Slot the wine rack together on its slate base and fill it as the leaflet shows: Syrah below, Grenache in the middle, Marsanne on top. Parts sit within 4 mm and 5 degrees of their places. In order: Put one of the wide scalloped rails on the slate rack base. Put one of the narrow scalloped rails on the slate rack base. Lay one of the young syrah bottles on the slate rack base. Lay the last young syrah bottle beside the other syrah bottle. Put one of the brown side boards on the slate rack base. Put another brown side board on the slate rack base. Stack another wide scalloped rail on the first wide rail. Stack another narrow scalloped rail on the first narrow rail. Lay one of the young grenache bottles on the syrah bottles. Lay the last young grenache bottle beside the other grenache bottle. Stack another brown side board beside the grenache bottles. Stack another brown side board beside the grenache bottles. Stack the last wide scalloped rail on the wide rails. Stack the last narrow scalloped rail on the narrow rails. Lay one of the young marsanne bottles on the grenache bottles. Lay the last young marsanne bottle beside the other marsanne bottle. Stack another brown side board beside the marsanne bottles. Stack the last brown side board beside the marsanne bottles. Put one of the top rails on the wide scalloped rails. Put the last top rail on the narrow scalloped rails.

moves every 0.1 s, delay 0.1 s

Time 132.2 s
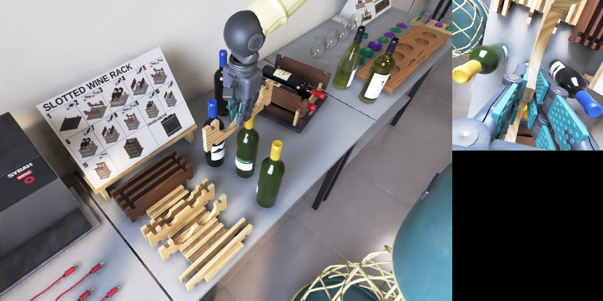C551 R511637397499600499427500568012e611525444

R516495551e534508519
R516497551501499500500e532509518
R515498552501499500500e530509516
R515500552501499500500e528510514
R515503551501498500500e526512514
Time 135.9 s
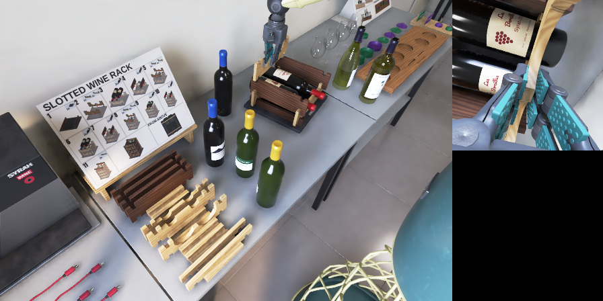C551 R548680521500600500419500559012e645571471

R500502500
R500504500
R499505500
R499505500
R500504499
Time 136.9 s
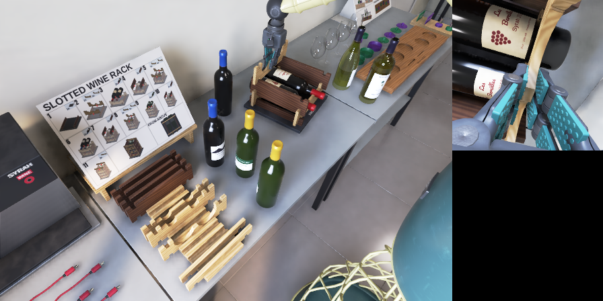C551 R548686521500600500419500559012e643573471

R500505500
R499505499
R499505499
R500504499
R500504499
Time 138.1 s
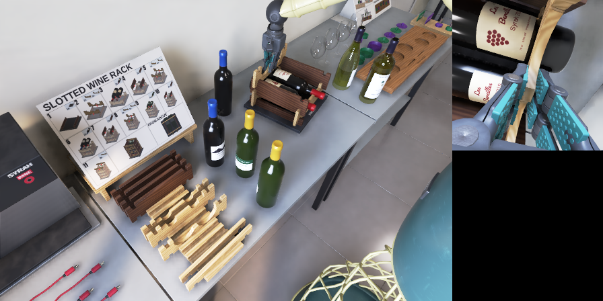C551 R548689521500600500419500559015e642575472

hold
R500497499
R500485499
R499472498500500500494e508488499
R496461494e509483498
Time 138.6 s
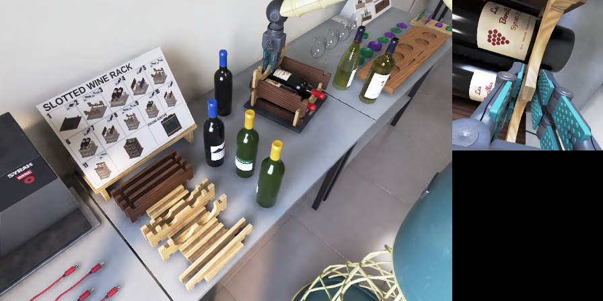C551 R548685522500600500419500559018e644572471

R493457489e506479497
R486457479e502475495
R479461470500501500500e496475494
R474466465e490479494
R473470463500501499500e487481493
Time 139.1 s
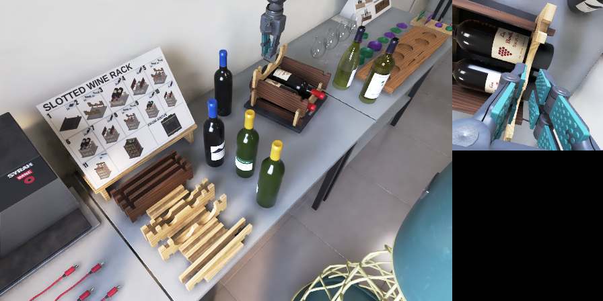C551 R540663511499600501420499560016e644560469

R473475460499501499500e484482493
R472477459499502500500e484482492
R472479458e482484492
R473481457500501500500e481486492
R472483456500501500500e479486491
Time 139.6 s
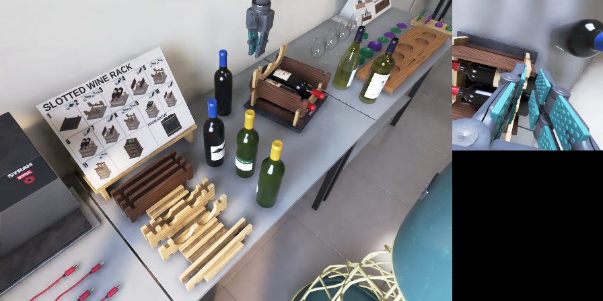C551 R525650489500600501421499562016e635550464

R472484456499501500500e479486490
R473486455499502500500e477486489
R473488454e475487488
R473489454500501500500e475488487
R474491453500501500500e475490487
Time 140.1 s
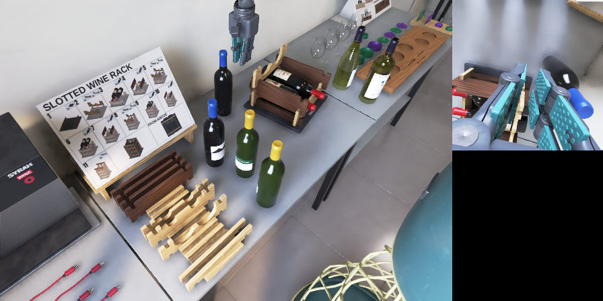C551 R512643466500600500423500564016e624543459

R475493452499502500500e474491487
R475495452e473491485
R475497452500501500500e472492484
R476499451500501500500e471495484
R477501451e471495483
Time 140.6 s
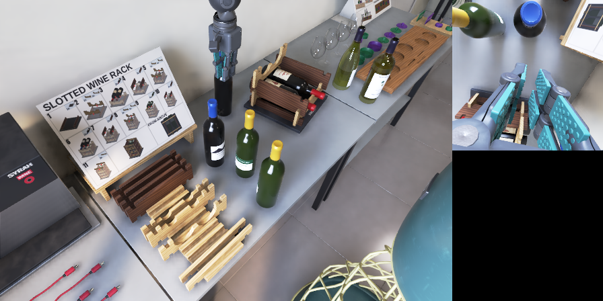C551 R497640437500600501425500566016e606537449

R479504451500501501500e471496482
R479506451500502501500e471497481
R480508451499502500500e470500481
R480512452e469503480
R481516453500501500500e469504479
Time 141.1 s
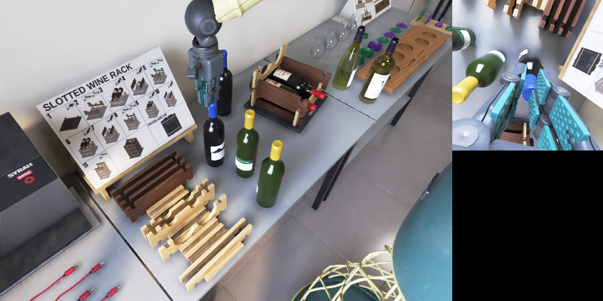C551 R485643410500600500427500568016e589536437

R482519454e469506479
R482521454500501501500e469508478
R483525455500502501500e469512478
R484529457
R485532461499501500500
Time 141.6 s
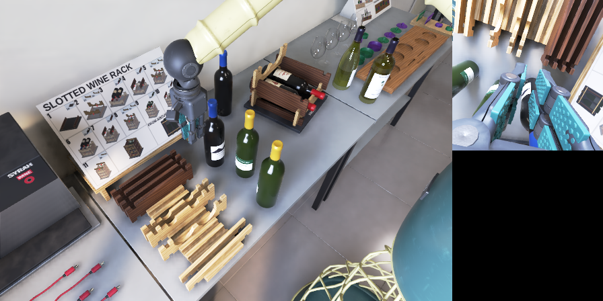C551 R475655384500600501428500570016e571542424

R486535463499502500500
R488539466e472523479
R489542470500501501500e474526481
R491546474e476528482
R492548479500501501500e478531484
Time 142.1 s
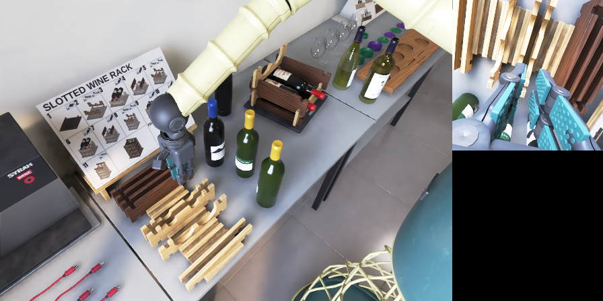C551 R468677365501600500430500571016e555555412

R495548485e482531487
R497545491e486530491
R499537496
R500529499
R500516501
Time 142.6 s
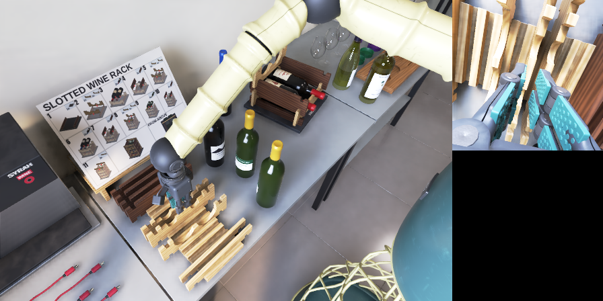C551 R466701359500600500431500572016e547570407

hold
hold
hold
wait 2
R501501500
hold
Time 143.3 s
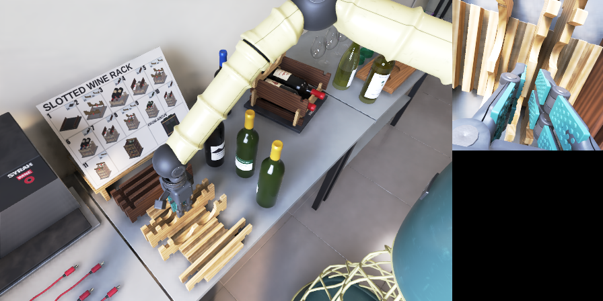C551 R466703359500600500431500572016e547571407

hold
hold
R501505500
R501511501
R500518500
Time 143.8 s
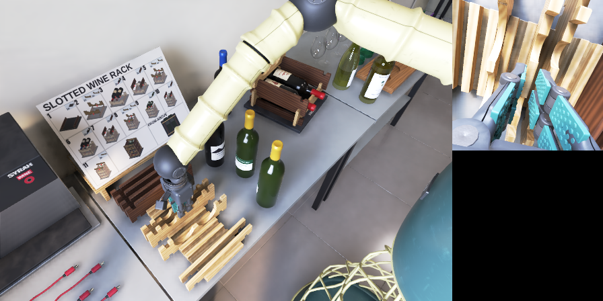C551 R466706360500600500431500572016e547573407

R500522499e496517498
R501520499e497516499
R500513500
R500506501
hold
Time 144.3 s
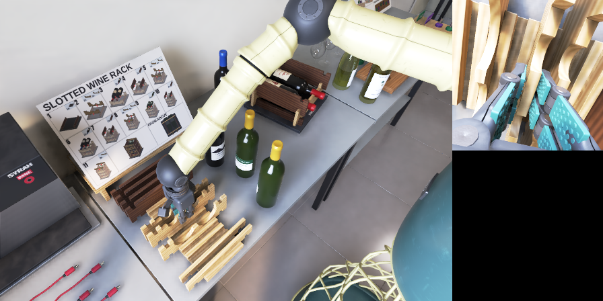C551 R466715359500600500431500572016e545579406

hold
R500499500500500500484
hold
hold
hold
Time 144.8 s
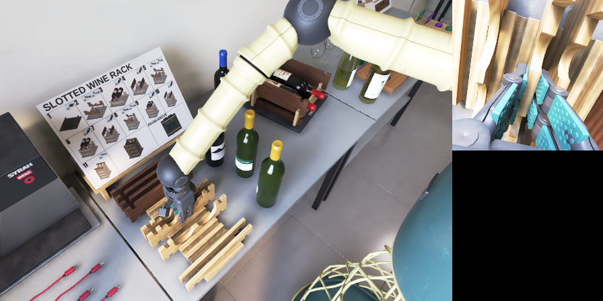C551 R466715360500600500431500572012e545579406

hold
hold
R500489500
R500477500
R500466500e507476505
R502458500e509473507
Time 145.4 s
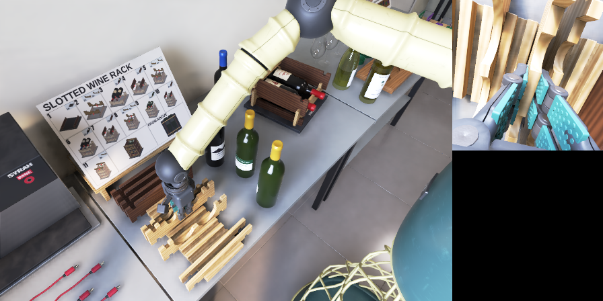C551 R466708360500600500431500572012e546575406

R508453500e513466509
R516452502e517462511
R525454502e521461514
R533458504500499499500
R538463508500498499500
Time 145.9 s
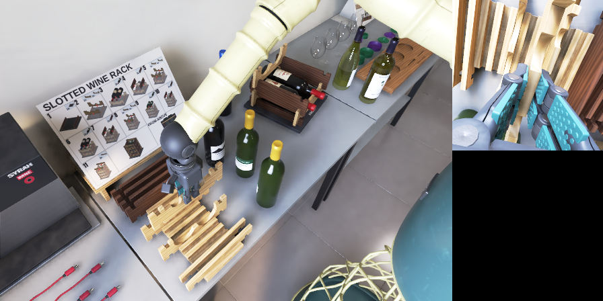C551 R477681361499600501430499572012e558551413

R541466513
R542470517499499499500e535471524
R542473520499498499500e537475525
R542477524e539476524
R541479526500499499500e540479524
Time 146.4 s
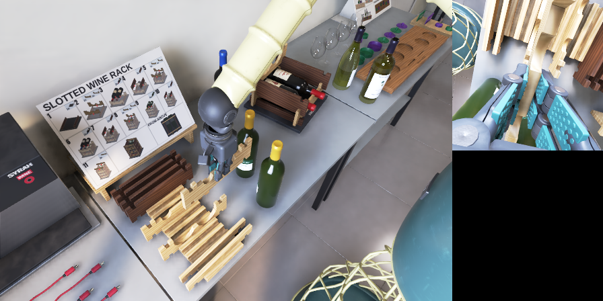C551 R500665371499600500428499569012e577533425

R541481529500499499500e543482525
R540484532500498499500e544485524
R539486536e545489524
R538488538500499499500e547491524
R536489538500499499500e547494523
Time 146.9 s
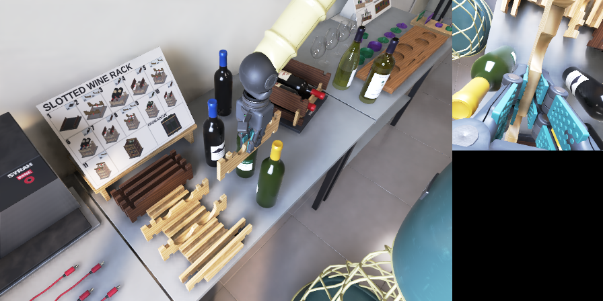C551 R521656389499600500426500568012e603525439

R535490539501498499500e548497522
R534491541e549499521
R533493543500499499500e550501519
R532495544500499499500e549503518
R531497544500499500500e548506516
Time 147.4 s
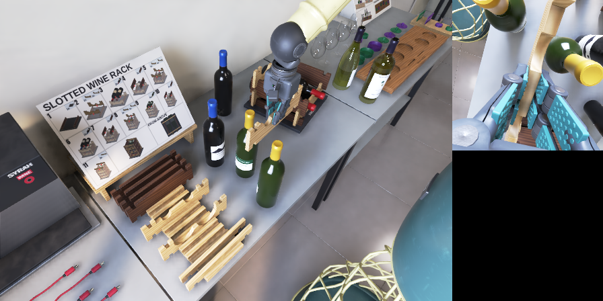C551 R540652412500600500424500566012e630525451

R530497545501498500500e547507514
R529498545e547510513
R528499545500499499500e544511511
R528499546500499499500e543512509
R528500547501499500500e542512507
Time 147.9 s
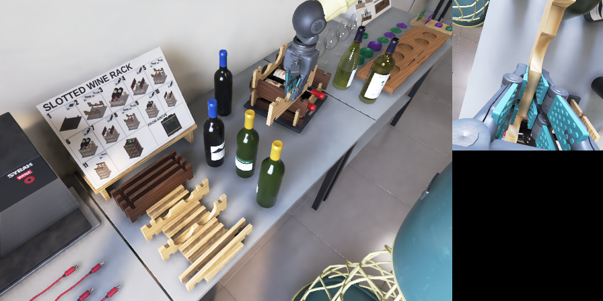C551 R555651437500600499423500563012e656530458

R529502547501498499500e540514506
R528502546e537514505
R527503546501499500500e535515504
R527506546501499500500e532515503
R527508545500498499500e529517503
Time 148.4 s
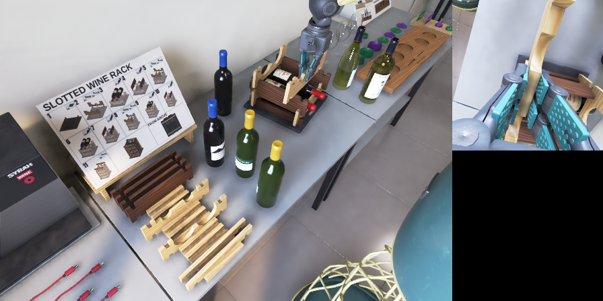C551 R571652462499600500421500561012e678539461

R527510545e527519503
R527514544501499500500
R528520541501499500500
R527525537
R521531528e508519505
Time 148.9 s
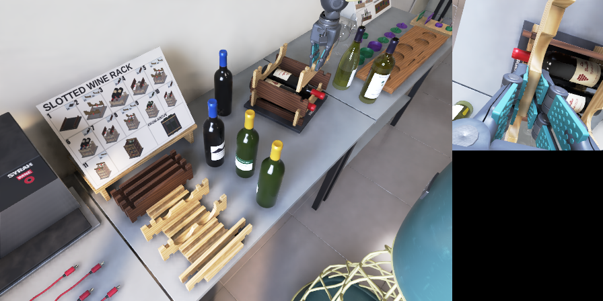C551 R586662485500600499420500559012e690549462

R514535519501499500500e502518506
R507532509e496513505
R503525503e494508504
R501513499e495505503
R500503499e499502501
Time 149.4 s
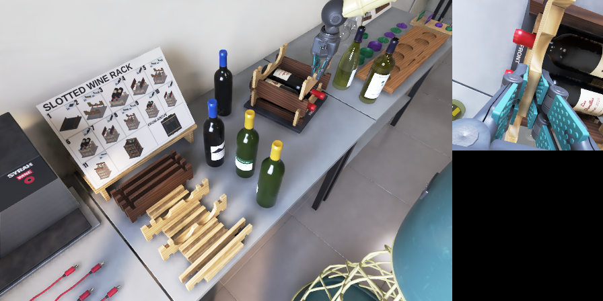C551 R590676491500600500419500559012e689555465

Re500501500
hold
hold
R500502499500500499500
R500504499
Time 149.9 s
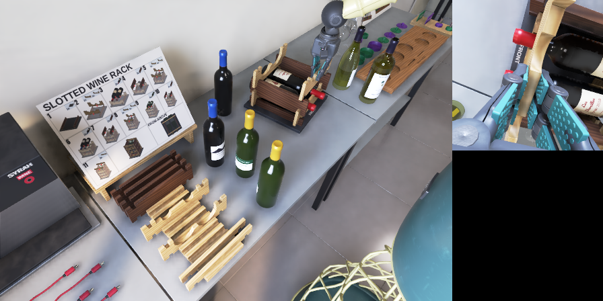C551 R590677491500600500419500559012e688555465

R500505499
R500504499
R500504499
R499504499
R499505500
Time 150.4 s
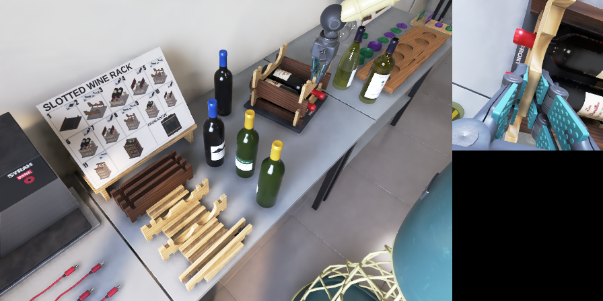C551 R590680491500600500419500559012e687556465

R499505500
R500505499
R500504499
R500504499
R500504499
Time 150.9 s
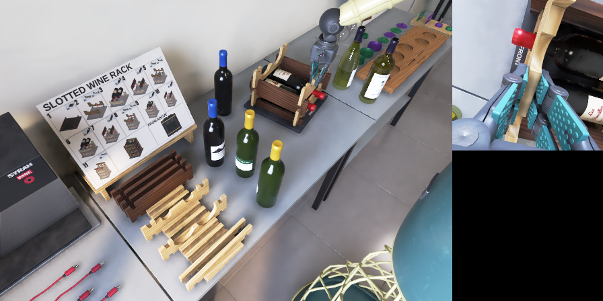C551 R590683491500600500419500559012e685557466

R500504499
R499504499e498506502
R499505499
R500505500
hold
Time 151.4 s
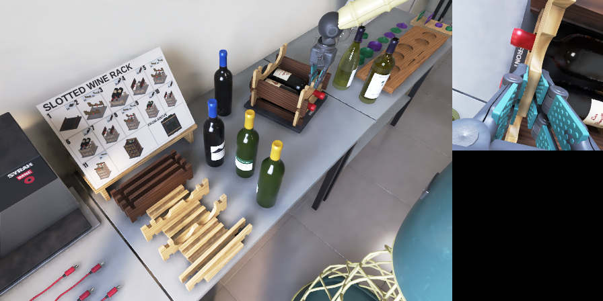C551 R590686491500600500419500559012e685559467

R500503499
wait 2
R501502500
R501501500500501499514
R501501500500500499510
R500501500500500500500
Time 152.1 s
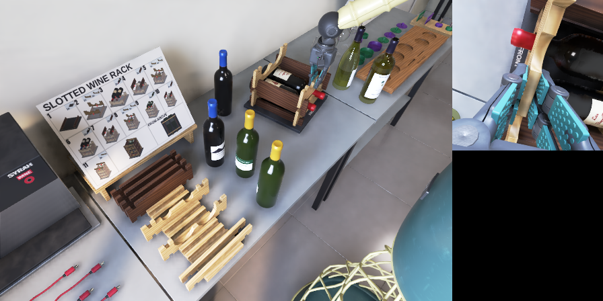C551 R590686491501600500419501559022e684559467

R500499499
R500496498
R499486499
R498473500
R494462500498500501500e512490494
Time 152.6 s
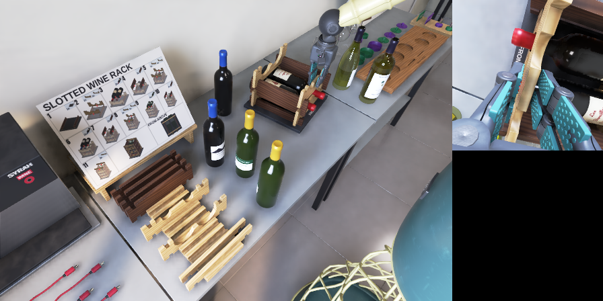C551 R590680491500600500419501559022e687556465

R487457501495500503526e510492495
R475461503491500506500e500500500
R462467505487500509540e492506504
R456475506485500511526e483510507
R453480507485500511538e477513509
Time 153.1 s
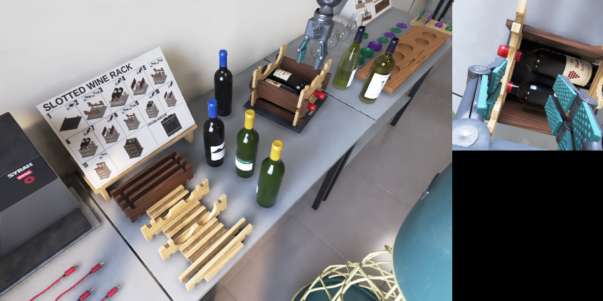C551 R574661493487597481419501559074e685556466

R452483507485500512500
R451486507484500512500
R450490507484500512500
R449493507485500512500
R448496507485500512500
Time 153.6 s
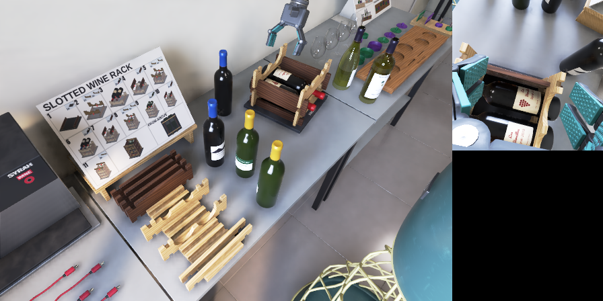C551 R547653497469583454419502558100e666566471

R448497507485500512500
R449501506485500512500e458538504
R449504504485501512500
R450509503485501512500
R450512502485501512500
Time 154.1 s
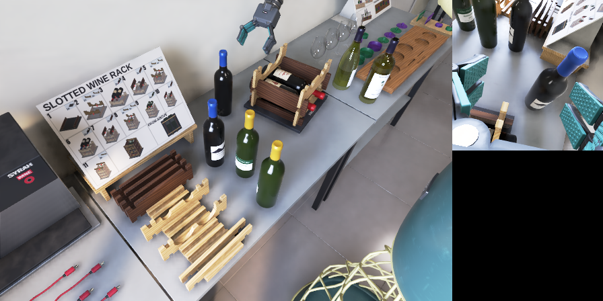C551 R520653501454558433418501557100e640586472

R455520499486501511500
R462527496489501509500
R475529495493501506500
R487526495496501503500
R495516497
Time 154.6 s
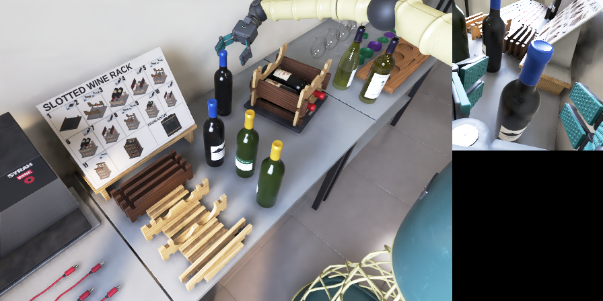C551 R503666500447539424418500557100e619606467

hold
R500501499
hold
hold
hold
R498510497
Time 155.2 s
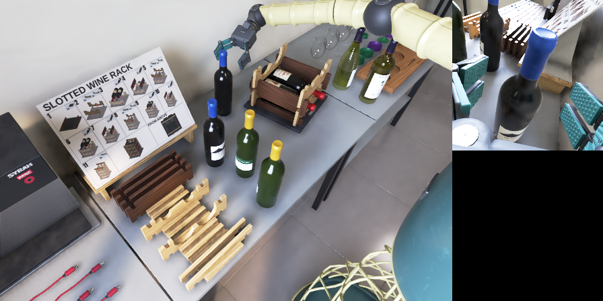C551 R502668499447539425418500558100e618607467

R495521494
R493529492
R493532492
R494534490
R495533490
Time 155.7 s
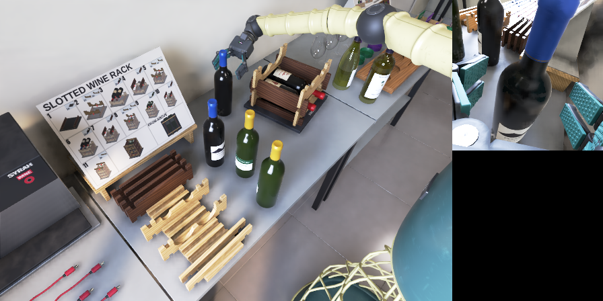C551 R499681496447539425418500558100e612617463

R495529491501500500500
R495525493
R496518494
R497514494
R499507498
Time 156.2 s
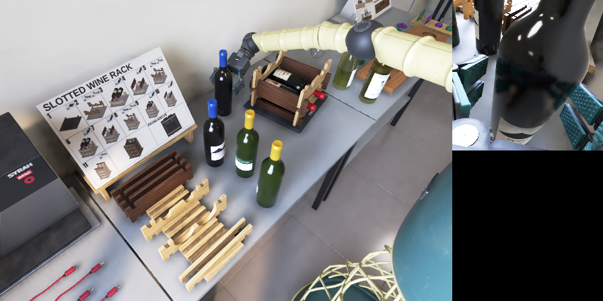C551 R497695492447539425418500557100e607625459

hold
hold
R500499499500500500460
R500499499500500500460
R500499499500500500460
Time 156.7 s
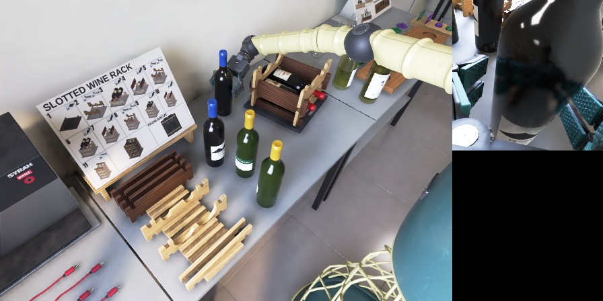C551 R497697492447539425418500558091e607625459

R500500500500500500460
R500500499500500500490
R500500499500500500490
R500500500500500500490
hold
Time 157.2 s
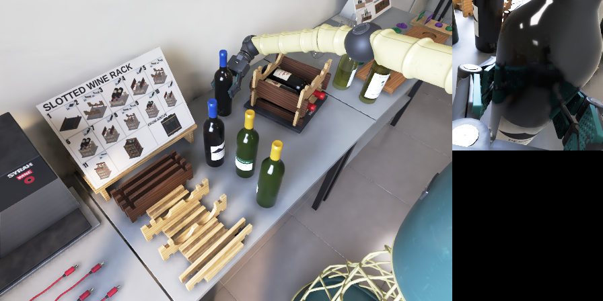C551 R497697492447539425418500558073e607625459

hold
hold
hold
R499491499
R499481499
R499468501
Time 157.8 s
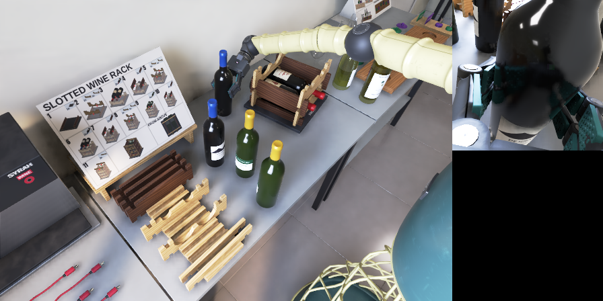C551 R497696491447539425418500558073e609623460

R501459501
R501456499e516476512
R500458499
R500463500
R500470500
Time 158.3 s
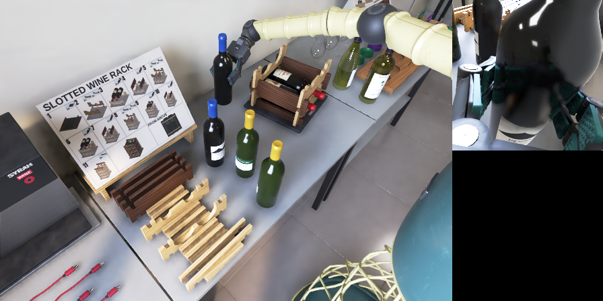C551 R497676492447539425418500558073e617610466

R500481499
R500491499
hold
hold
hold
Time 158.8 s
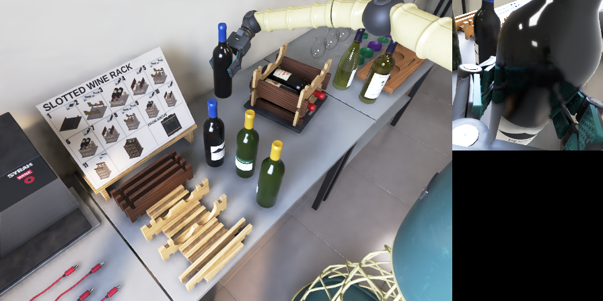C551 R497671492447539425418500558073e618608466

hold
R501495498
R501494497
hold
hold
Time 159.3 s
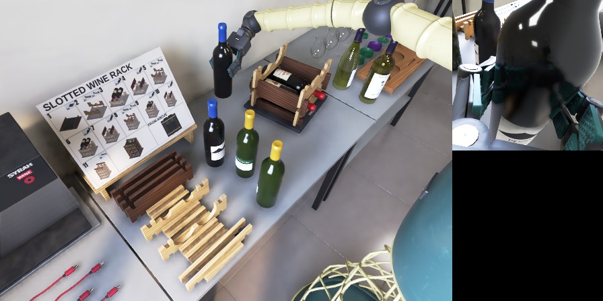C551 R497670491447539425418500558073e619607467

hold
R507489501501498500500
R514481503504497500500
R519477505508494501500
R520477505510491501500
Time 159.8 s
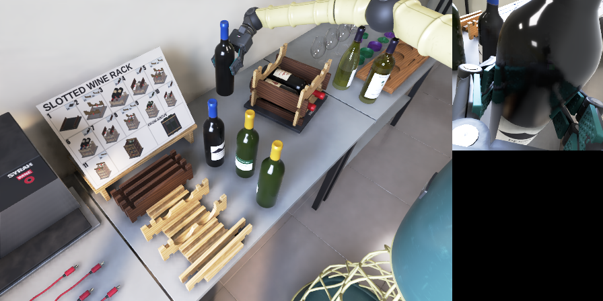C551 R500666493449543425416497555073e622601468

R519480506512490500500
R519482505514489500500
R520482505514488500500
R521482506514488500500
R521484506514488500500
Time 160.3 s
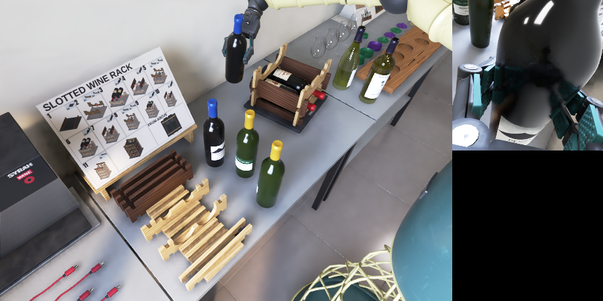C551 R511658496464561429407486535073e627588470

R521486506514488500500
R521487506515488500500
R522487507515488500500
R523487507514488500500e517482501
R523488507514488500500e518483501
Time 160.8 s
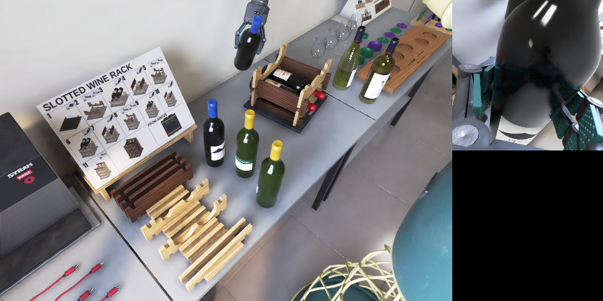C551 R523653500479579443402479508073e635576471

R523490507514488500500
R522490507515488500500
R522491507515489500500
R522491507514489500500
R523494507514488500500
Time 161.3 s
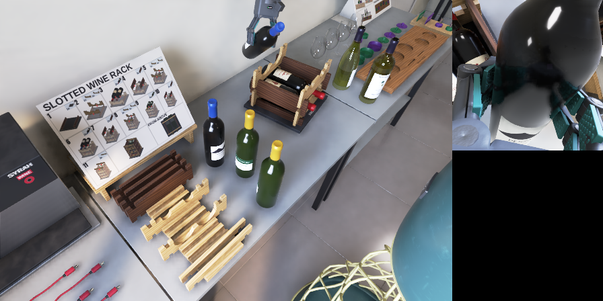C551 R535651505489592463404481480073e646566470

R522495507515488500500
R523496507515489500500
R523496506514489500500
R522498506514488500500
R522501507514488500500e524495499
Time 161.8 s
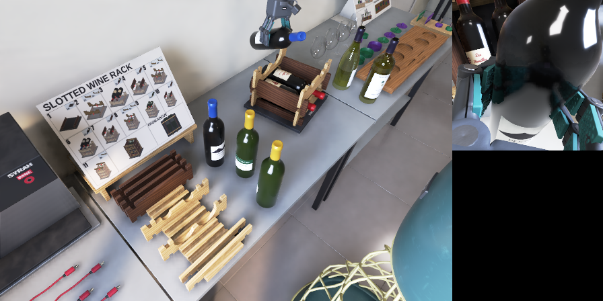C551 R548651509494599488411489455073e659559469

R521502506514489500500
R521503506515489500500
R520503505515489500500
R519505504514489500500
R518507504514489500500
